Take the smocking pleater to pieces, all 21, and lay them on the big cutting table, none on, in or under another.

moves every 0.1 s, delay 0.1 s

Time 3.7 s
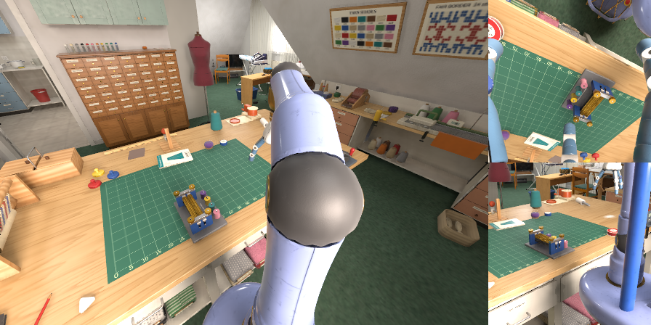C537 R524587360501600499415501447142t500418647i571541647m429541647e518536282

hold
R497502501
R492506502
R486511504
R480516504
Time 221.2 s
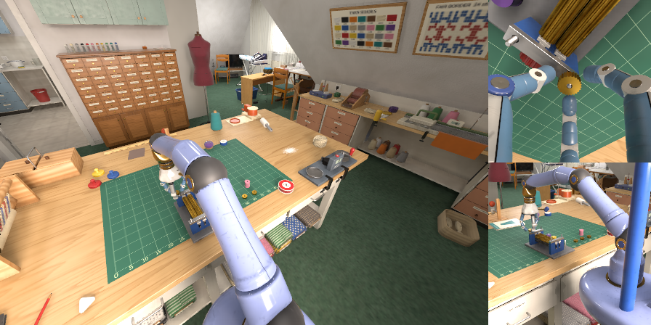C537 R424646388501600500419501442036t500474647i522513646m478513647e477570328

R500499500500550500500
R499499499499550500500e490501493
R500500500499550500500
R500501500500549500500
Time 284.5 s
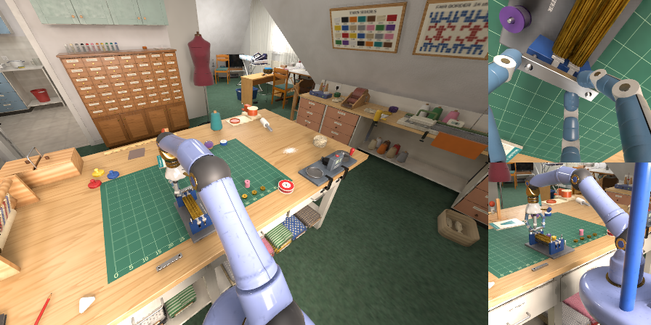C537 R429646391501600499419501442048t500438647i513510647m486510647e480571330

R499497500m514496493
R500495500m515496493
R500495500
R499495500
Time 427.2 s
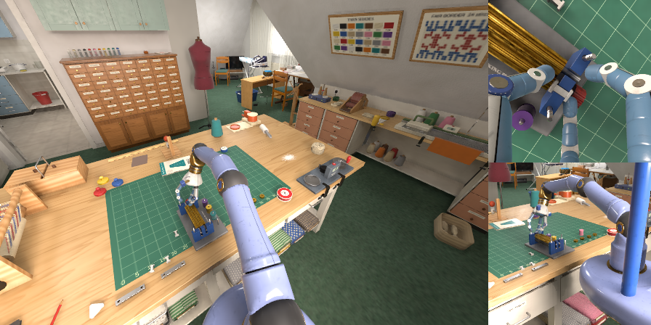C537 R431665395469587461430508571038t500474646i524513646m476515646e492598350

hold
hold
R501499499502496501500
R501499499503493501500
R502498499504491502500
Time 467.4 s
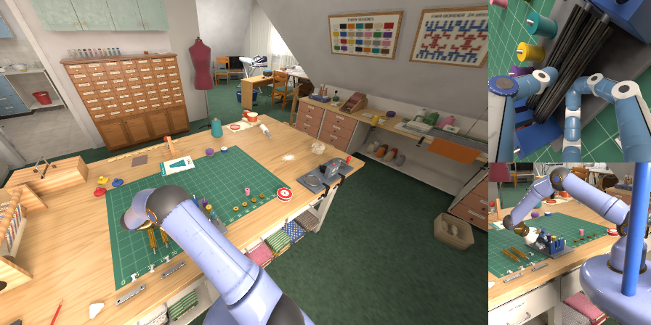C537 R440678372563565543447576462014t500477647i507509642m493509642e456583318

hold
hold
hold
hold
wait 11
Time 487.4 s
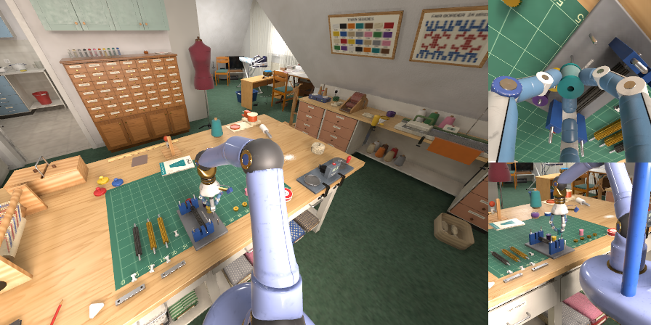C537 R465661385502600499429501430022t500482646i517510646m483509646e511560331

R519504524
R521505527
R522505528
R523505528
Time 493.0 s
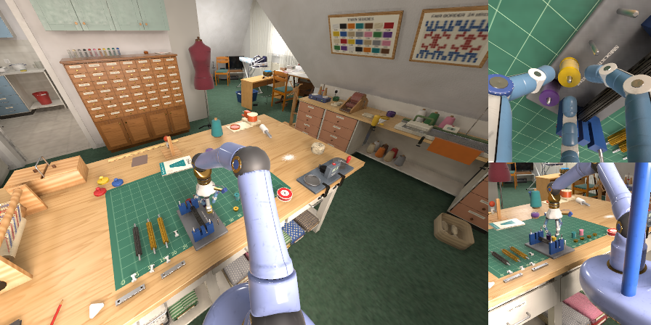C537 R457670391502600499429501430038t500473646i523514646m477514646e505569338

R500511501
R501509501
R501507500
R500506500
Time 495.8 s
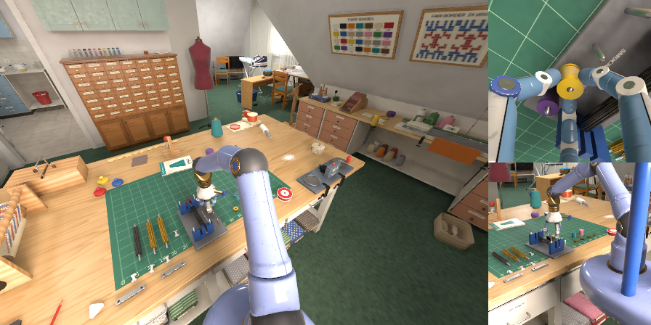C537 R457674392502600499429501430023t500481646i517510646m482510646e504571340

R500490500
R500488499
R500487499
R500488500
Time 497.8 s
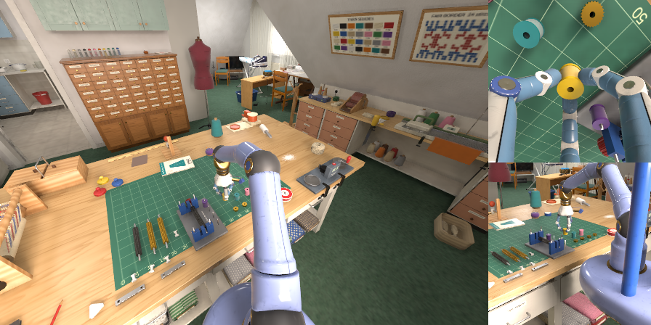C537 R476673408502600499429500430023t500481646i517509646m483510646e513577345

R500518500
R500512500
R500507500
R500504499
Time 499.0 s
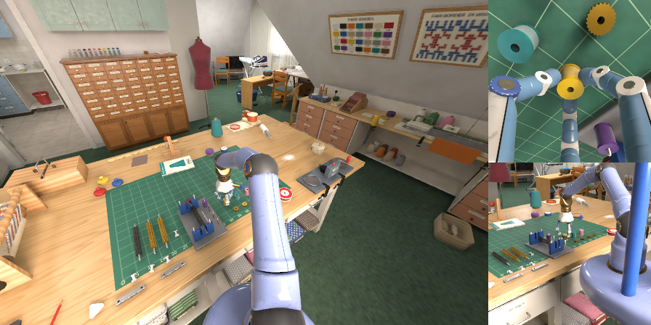C537 R476680407502600499429501430026t500479646i519510646m481511646e512580346

Rt500498500i501501500m498501500
Rt500497500i502501500m498502500
Rt500496500i504502500m497502500
Rm497502500
Rt500497500i503502500
Rm498501500
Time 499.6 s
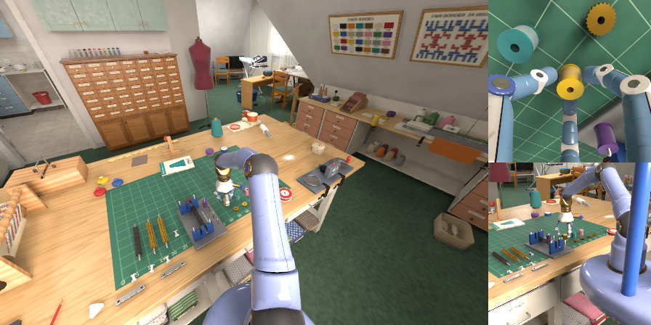C537 R476680407502600499429501430034t500475646i522512646m478513646e512580346

Rt500498501
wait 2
R500496500i500501500
R501491500
R501485500
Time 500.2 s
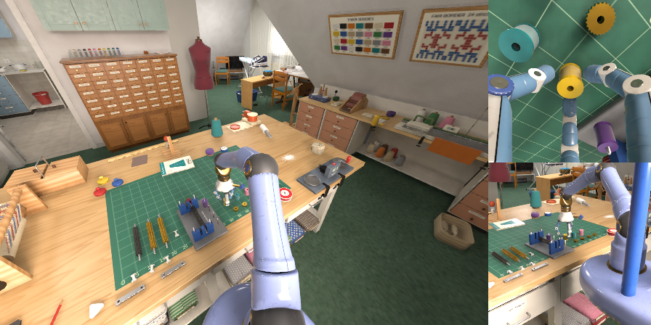C537 R476679407502600499429501430037t500473647i523513646m477513646e512579346

R500480499
R494475498500503500500
R488472497500506500500
R479480495500510500500
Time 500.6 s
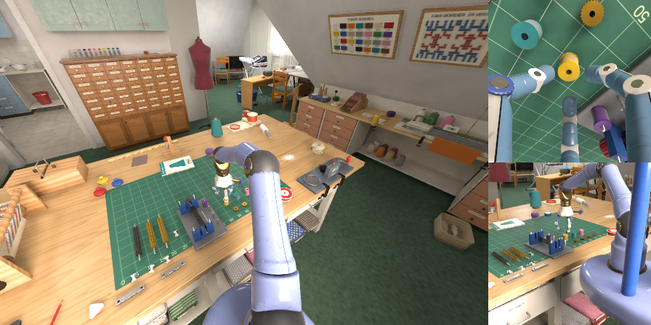C537 R474668407502600500426501433037t500473647i523514646m477513646e511574343

R472490494500513500500
R468495493500515500500
R467496492500516500500
R468496492500515500500
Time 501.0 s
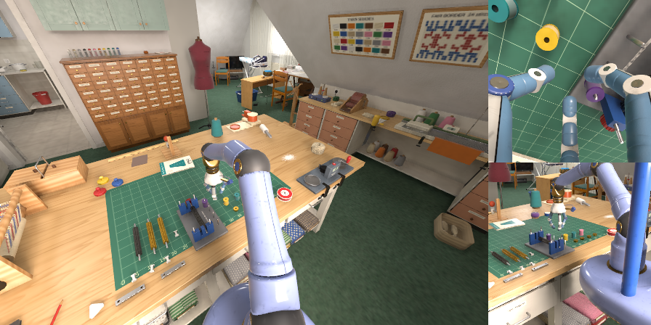C537 R461665404502600499413501451037t500473647i523514646m477513646e503574341

R470498492500514501500
R477503493500511501500
R485508495500508500500
R493510498
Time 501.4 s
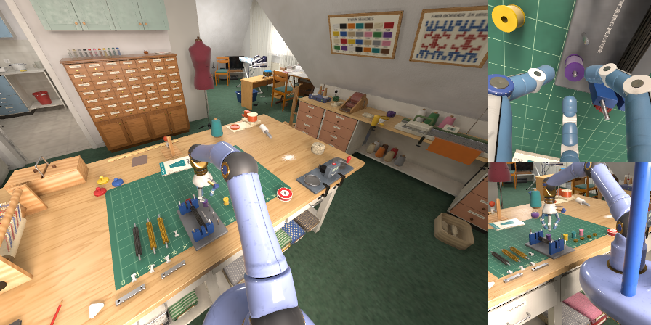C537 R451666401501600499406501466037t500473647i523514646m477513646e496575341

R497509499
R500505499
hold
hold
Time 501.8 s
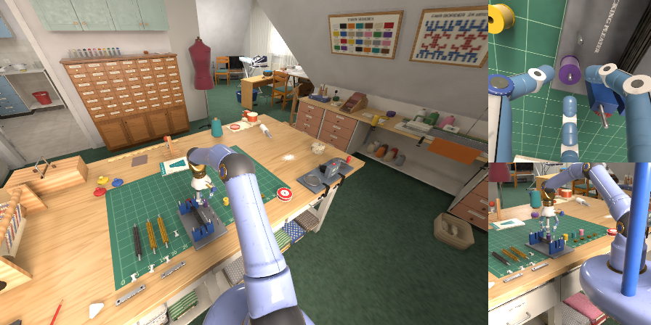C537 R450669401501600499406501467037t500473647i523514646m477513646e496576341

hold
R501504501
R501509501
R501511501
R500511500
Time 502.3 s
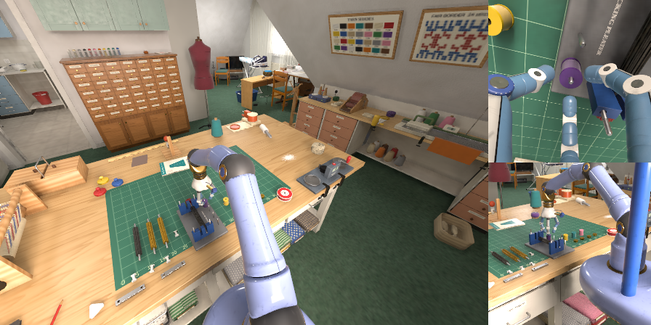C537 R450672401501600499406501467037t500473647i523514646m477513646e496578342

R500509500
R500507500
R500505500
R500504500
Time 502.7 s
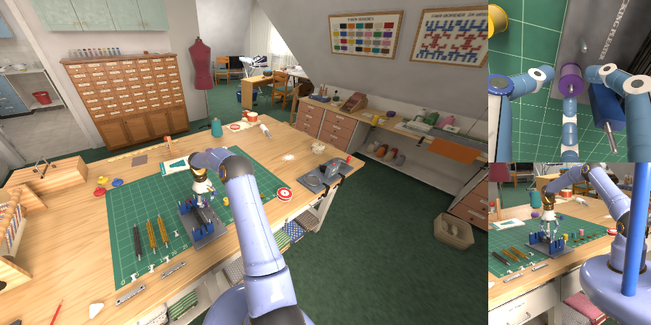C537 R450675401501600499406501467037t500473647i523514646m477513646e495579343

hold
hold
hold
Rt500505500i496497501m504498501
Ri492495501m508495501
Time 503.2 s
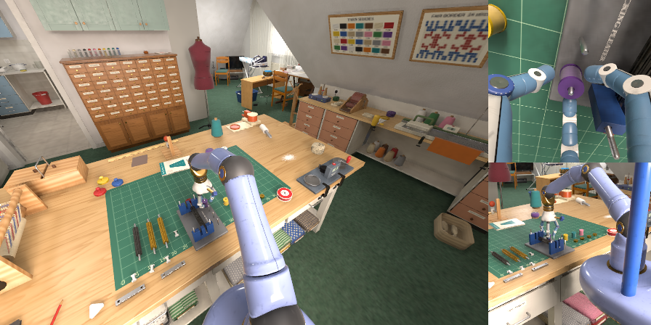C537 R450676401501600499406501467037t500473647i523514646m477513646e495579343

Rt500505500i496498500m505497500
Rt500505500i495497500m505497500
Rt500503500i498499499m502499499
Rt500503498i493496497m507496497
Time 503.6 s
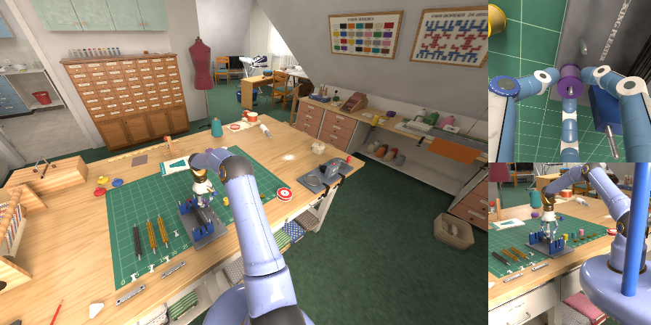C537 R450676401501600499406501467025t500480647i518511647m482510648e495579343

Rt500506497i489493495m511494495
Rt500509495i484491492m516491492
hold
Ri486493493
hold
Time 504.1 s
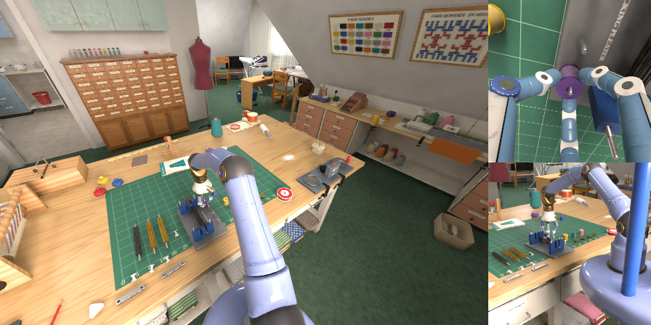C537 R450676401501600499406501467022t500481645i517509647m483509647e495579343

hold
R501497500
R501495500
R501494500
R500492501
R500490501
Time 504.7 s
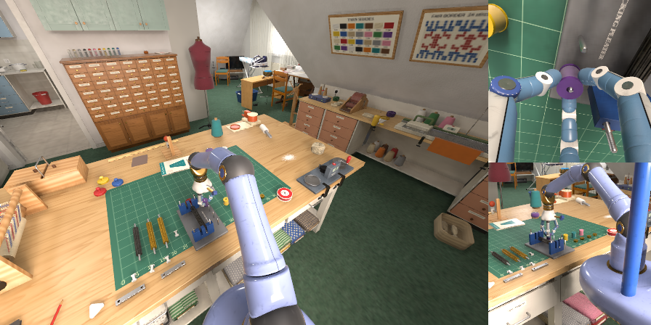C537 R450674401501600499406501467022t500481645i517509647m483509647e496578342

R500489500
R501489500
R501488500
R501488500
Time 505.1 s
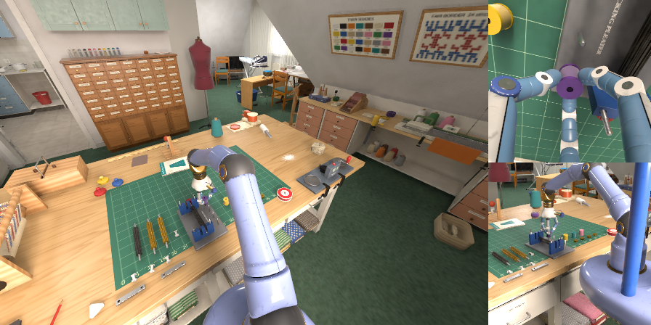C537 R450670401501600499406501467022t500481645i517509647m483509647e496576341

R501488500
R501488500
R501488500
R500489500e504499500
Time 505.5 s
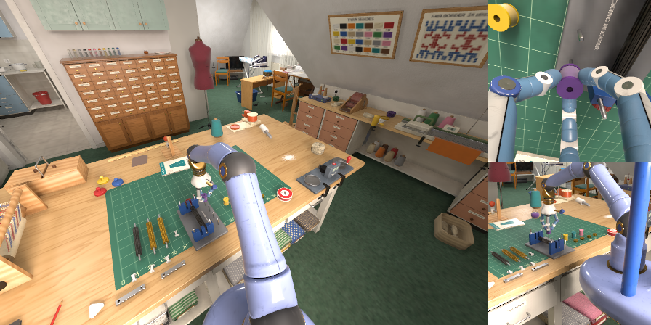C537 R450665401501600499406501467022t500481645i517509647m483509647e496575340

R500490502e504500501
R506494507
R512498513
R517503519
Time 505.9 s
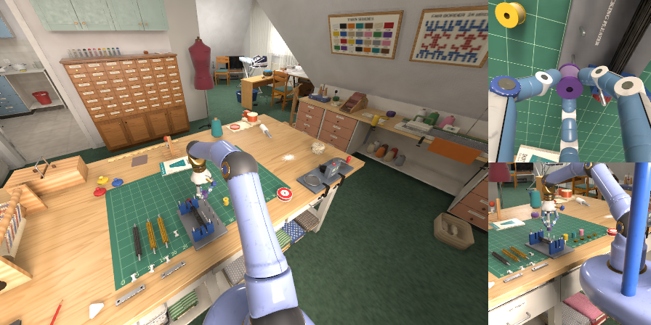C537 R452661403501600499406501467022t500481645i517509646m483509647e498575341

R519506523
R521507524
R521508526
R521512525
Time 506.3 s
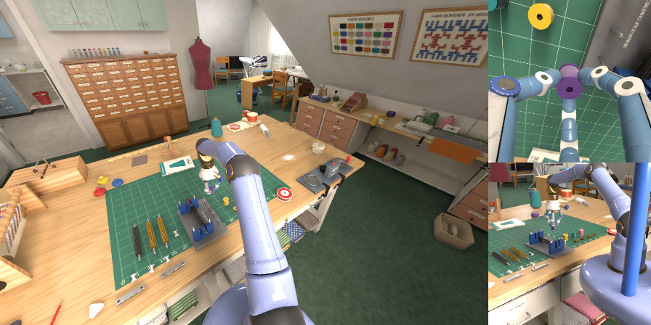C537 R460664413501600499406501467022t500481645i517509646m483509647e500583346

R518517522
R512521515
R507525508
R503523503
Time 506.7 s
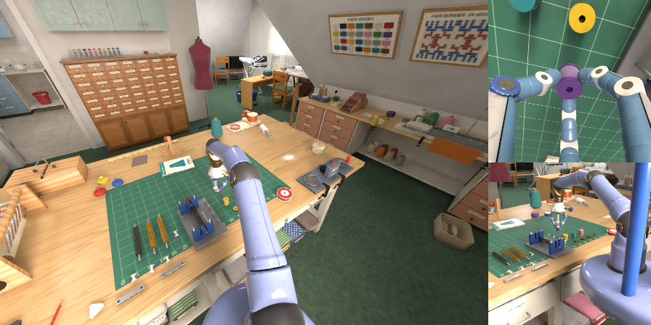C537 R467671421501600499406501467022t500481645i517509646m483509647e501592350

R501519501
R500513500
R500508500t500507497i485494493m516492492
R501504500
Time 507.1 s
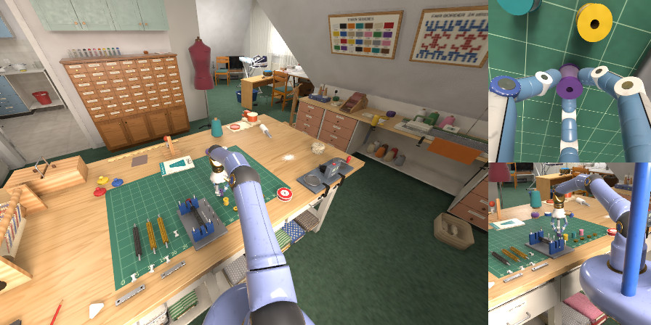C537 R467679422501600499406501467022t500481645i517509646m483509647e501595351

R501503500
R500502500
hold
hold
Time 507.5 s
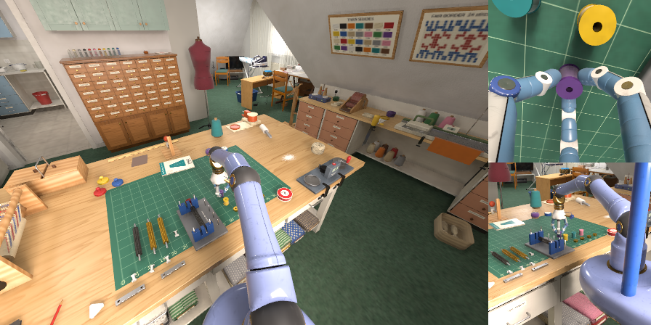C537 R467680422501600499406501467022t500481645i516509646m482509647e501596352

Rt500504499i493497497m508496497
R500501499t500501500i500500501m501500500
Rt500499500i501501500m499501500
Rt500499500i501501500m499501500
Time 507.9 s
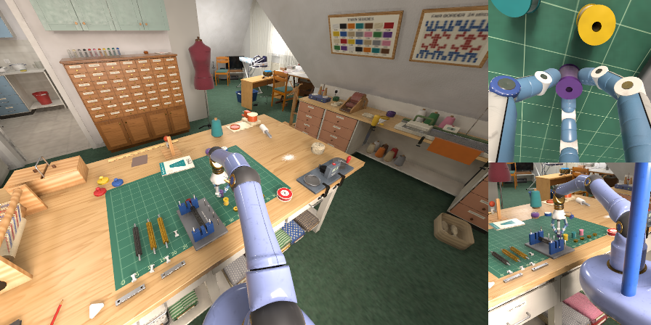C537 R467680422501600499406501467024t500480646i517509647m482509647e501595351

Rt500498499i502501499m499501499
Rt500497500i502502500m498501500
Rt500490500i508505500m492505500
Rt500492501m493505500
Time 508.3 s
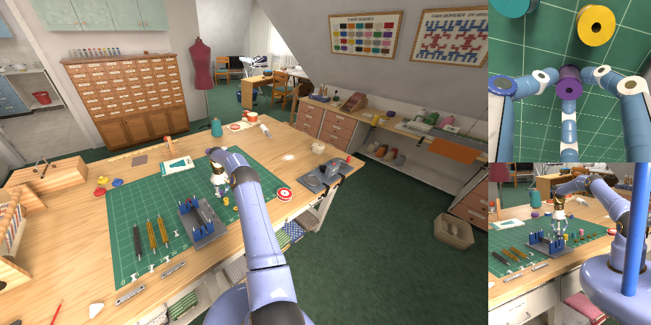C537 R467680421501600499406501467029t500477646i519511647m480510647e501595351

Rm495504500
hold
hold
hold
R500495500
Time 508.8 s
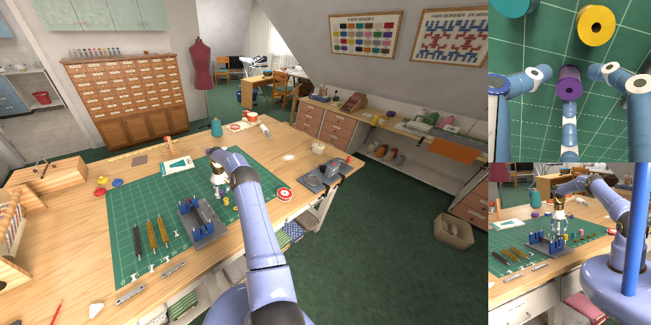C537 R467680421501600499406501467044t500470646i526515647m474515647e501595351

R501490500
R501483500
R500477499
R498472492500499500500
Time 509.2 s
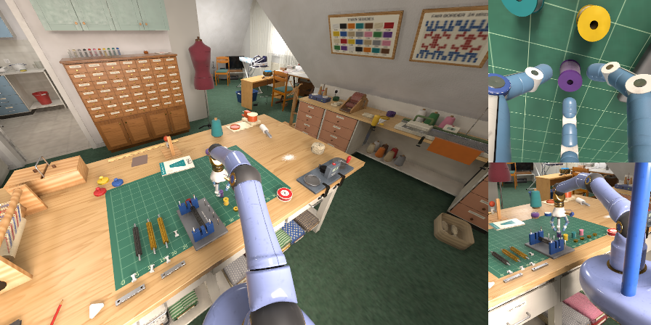C537 R468674421501600499406501467044t500470646i526515647m474515647e501592350

R495469484500497500500
R492475473499494500500
R490483464499492500500
R489488459499492500500
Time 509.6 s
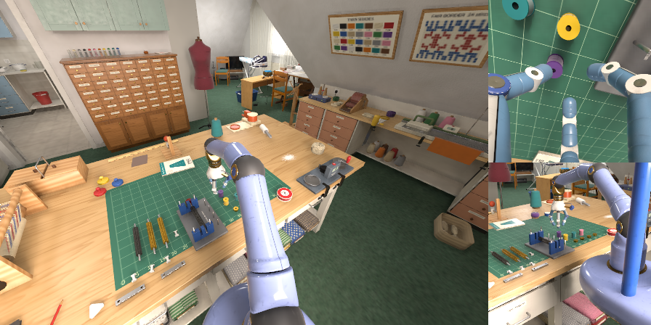C537 R465664411501600499409501459044t500470646i526515647m474515647e504577344

R488489457499492500500
R483491459499492500500
R477494461499492500500
R472496464499493500500
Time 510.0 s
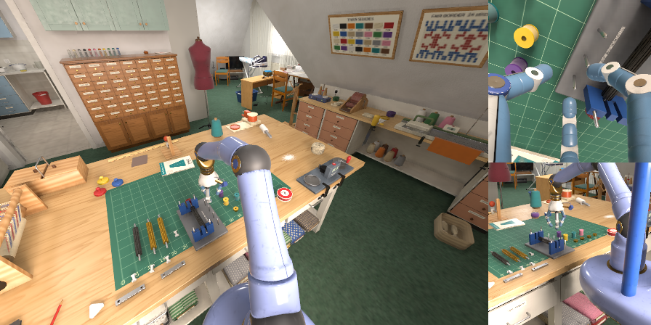C537 R457660393501600500414501449044t500470646i526515647m474515647e504565335

R471498466499494500500
R471503468500495500500
R474509472500496500500
R483516482
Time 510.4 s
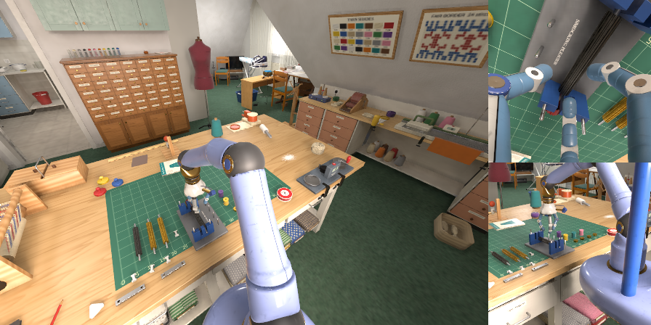C537 R445661380502600500418501443044t500470646i526515647m474515647e499562330

R494521492499499500500
R499519498
R500513500
R500507500
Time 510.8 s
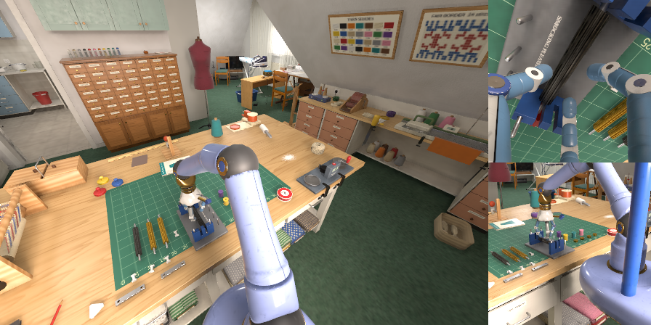C537 R444669377502600499419501442044t500470646i526515647m474515647e496564332

hold
hold
hold
R501504500
R501509500
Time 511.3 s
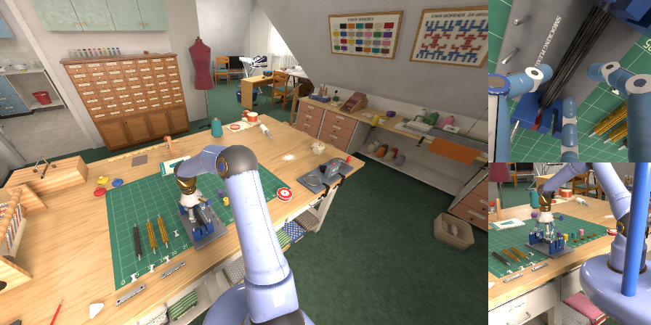C537 R444670377502600499419501442044t500470646i526515647m474515647e496565333

R500511500
R500510500
R500509499
R500507499
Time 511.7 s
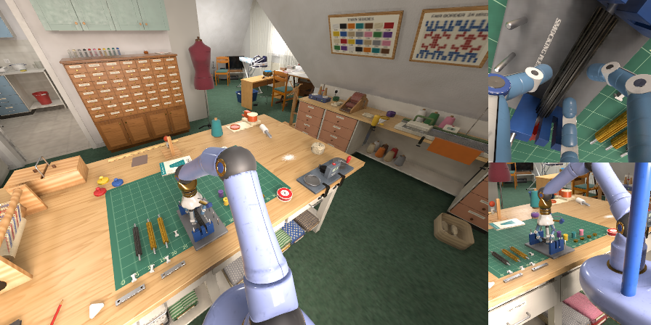C537 R444675377502600499419501442044t500470646i526515647m474515647e495567334

R500505500
R500503500
R500502500
hold
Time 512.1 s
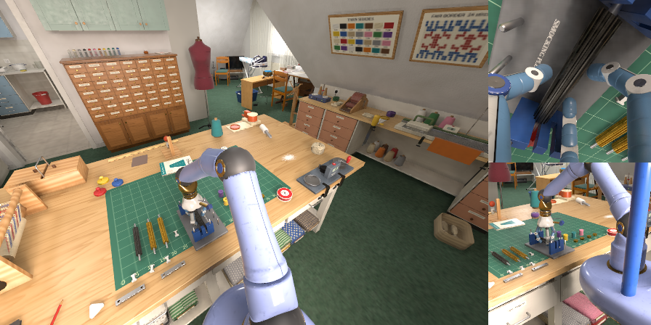C537 R444676377502600499419501442044t500470646i526515647m474515647e495568335

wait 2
Rt500505500i495497500m506497500
Rt500511500i490494500m510494500
Rt500512500i489494500m511494500
Rt500504500i497499499m503499499
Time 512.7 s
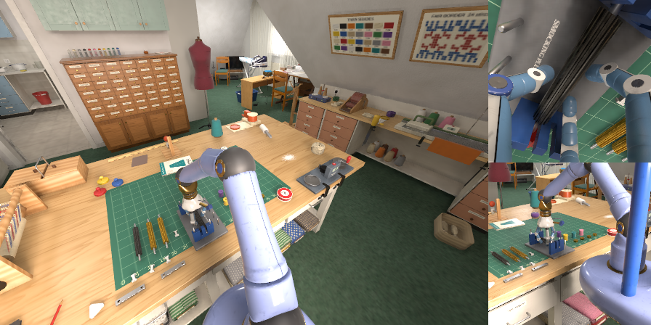C537 R444676377502600499419501442031t500476647i521512647m480512647e495568335

Rt500503497i495497496m505497496
Rt500509494i489493492m512492492
Rt500515492i483489489m518489489
Ri486490491m515490491
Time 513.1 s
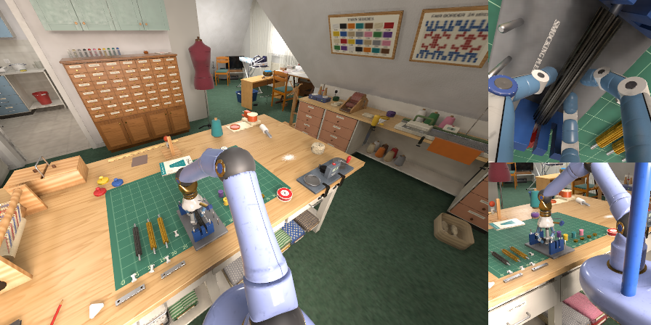C537 R444677377502600499419501442022t500477646i514510644m487510644e495568335

Rt500516493i490490494m510490494
Rt500517493i495491498m504491497
Rt500518492i496491498m503491497
Rm503490497
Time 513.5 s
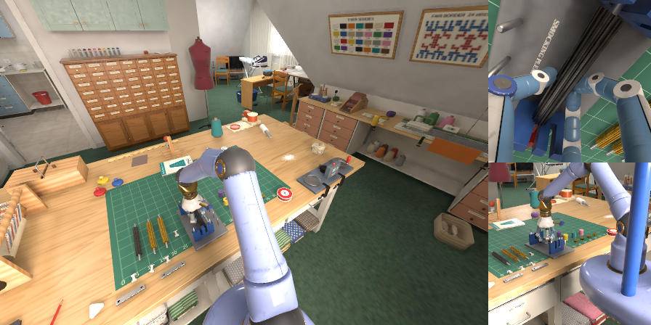C537 R444677377502600499419501442014t500477646i508509642m493509642e495568335

Ri496490496m503489496
hold
Rt500517493i497489496m503488496
hold
hold
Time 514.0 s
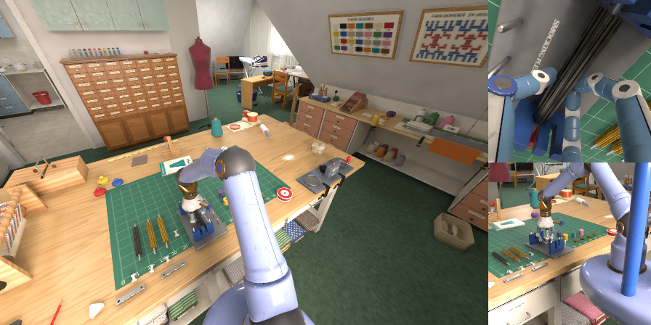C537 R444677377502600499419501442014t500477646i508509642m493508642e495568335

R501497500t500518491i498488496m502488496
hold
hold
Ri499489496m501488496
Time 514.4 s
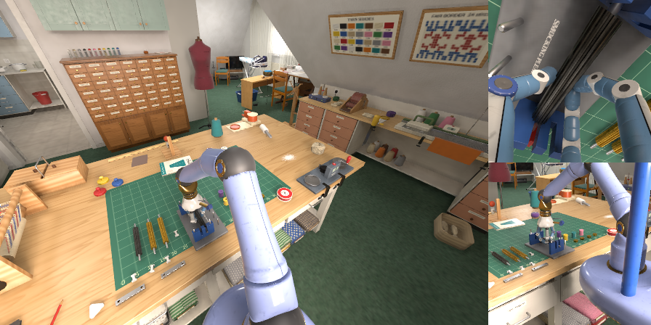C537 R444676377502600499419501442014t500477647i508508642m493508642e495567335

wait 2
R501497500i500488497m500488496
R501496501
R501494501m499487497
R502493501
R502492501i501488498m499487497
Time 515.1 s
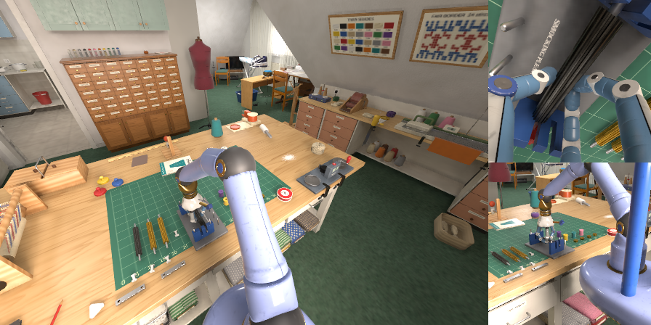C537 R444675377502600499419501442015t500477646i508508642m492508642e496567334

R502492501
R501492501
R502492501
R502492501t500519491i502487498
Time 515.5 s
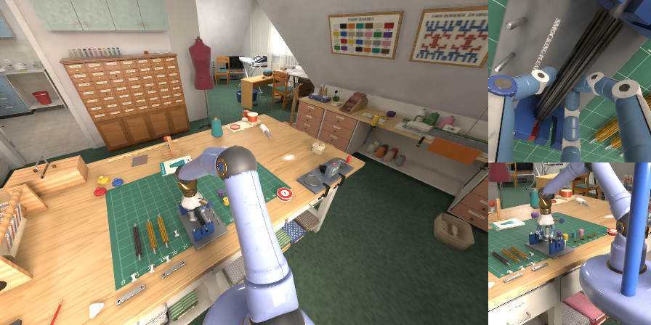C537 R444673377502600499419501442015t500477646i508508642m492508643e496566333

R502492501t500517492i492492494m509491493
R502492502
R502492502
R501493501i495491496m507491494
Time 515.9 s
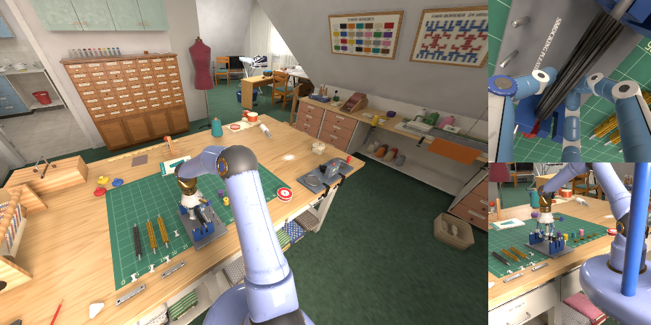C537 R445670378502600499419501442014t500477646i506508641m493509642e497565333

R500495500
R500496500
hold
Rm506490494
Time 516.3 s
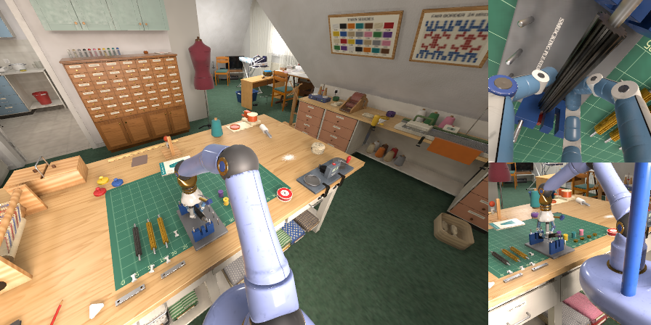C537 R444669378502600499419501442014t500477646i506508641m493509642e497564332

hold
R500499499
R500500499
R499501499
R499502499i497491496m505489494
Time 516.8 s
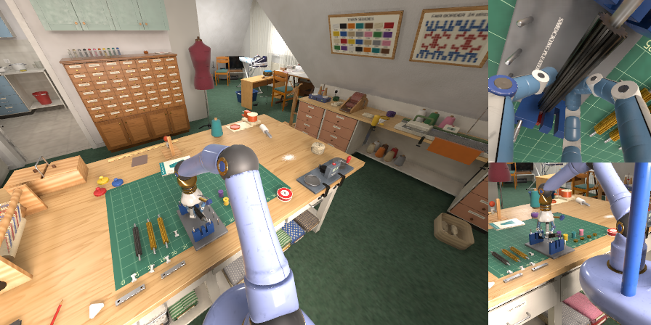C537 R444669378502600499419501442013t500477646i506508641m493509642e497565332

R499502499
R500501499
R500501500
hold
